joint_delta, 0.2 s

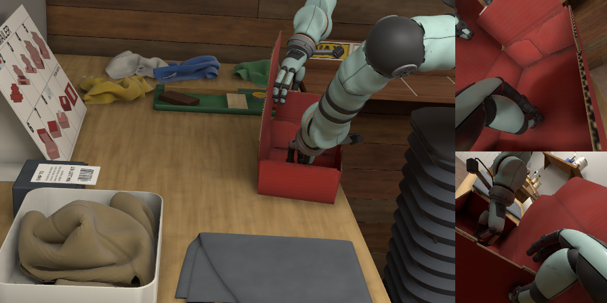R joints 99 65 -115 117 11 -7 85, 460 -93 136, 13 23 -96, 46 85 26, 51, tips 12 8 104, 18 72 105, 3 72 105. L joints 90 43 -118 103 9 -7 92, 425 35 13, -8 -14 -99, -45 89 -9, 0, tips 11 -41 102, 17 -38 104, 3 -39 102. Torso joints 261. Base. Camera 615 1386 645, -2 -92 -40, -100 -1 7

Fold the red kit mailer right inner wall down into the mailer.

R500497501497501499501500t501500500i500500500m501500500 L492499501494497504498500t506479487i498516491m501507497 B500500500
